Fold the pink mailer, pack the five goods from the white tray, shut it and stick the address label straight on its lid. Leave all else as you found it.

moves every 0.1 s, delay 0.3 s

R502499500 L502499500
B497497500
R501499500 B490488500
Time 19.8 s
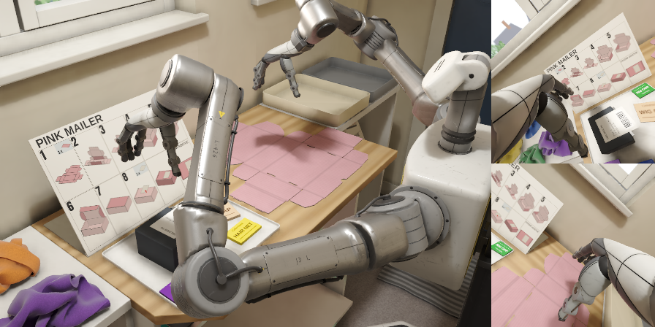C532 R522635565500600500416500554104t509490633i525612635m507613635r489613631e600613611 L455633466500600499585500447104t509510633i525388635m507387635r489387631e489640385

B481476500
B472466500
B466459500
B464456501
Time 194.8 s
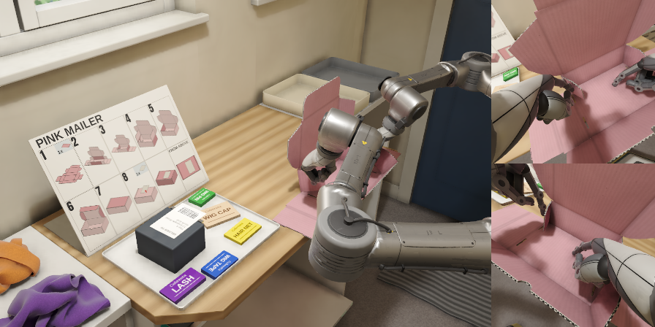C532 R590695547503593464413520544000t527586602i531618631m505543570r489541563e679638609 L559682518537593503574473438000t527415602i531382631m505457569r490460563e543639412

L503510513501499512500
L501509511501499510500i500500501
L500507510501500506500
L498505507500500503500i500499500
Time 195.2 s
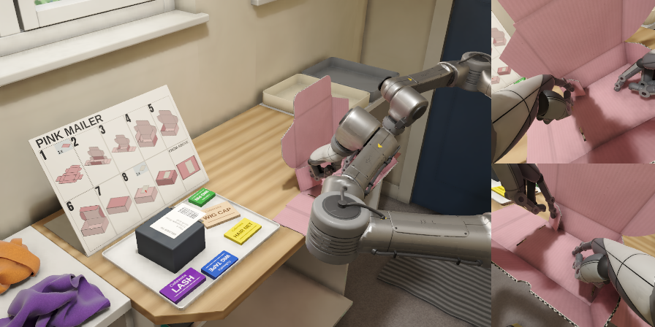C532 R590695547503593464412520544000t527586602i531619631m505543570r489541563e679638609 L560686524518598503580487441000t527415602i532382631m505457569r490460563e543641422

Ri497505499 L498502504i500498499
hold
hold
Ri497505498
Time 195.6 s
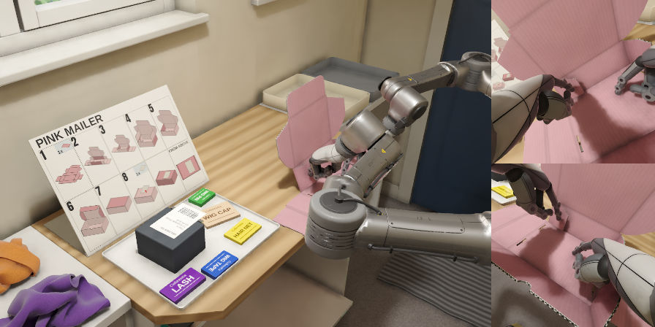C532 R590695547503593463412520544000t527586602i531618631m505543570r489541563e679638609 L559688528512599503580493441000t527415602i532382631m505457569r490460563e543642426

hold
hold
R500507500 Li499498500
R500508500i496502499
hold
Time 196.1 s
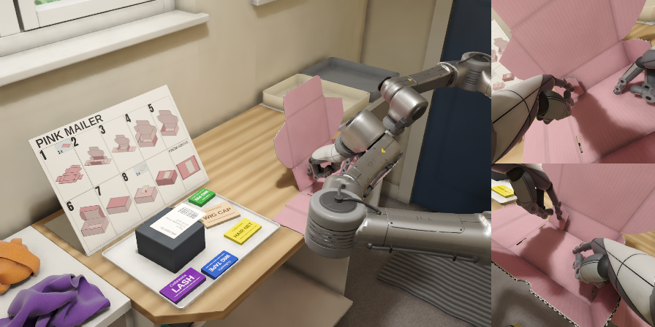C532 R590695547503593463413520544000t527586602i532623630m505543570r489541563e679639609 L559688528512599504580493441000t527415602i532381631m505457569r489460563e543642426

Ri496500500
Ri496498500 Li500500499
hold
Ri496496501 L499501499i501499499
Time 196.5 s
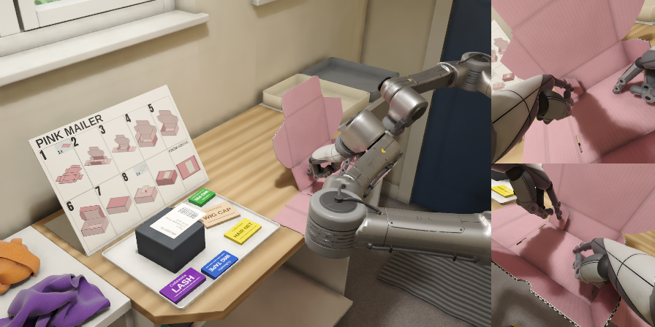C532 R590695547503593464412520544000t527586602i532625629m505543570r489541563e679639609 L559688528512599504580493441000t527415602i531380631m505457569r490460563e543642426

R501508499 L498501499
Li500499500
Ri495495502
L500500500
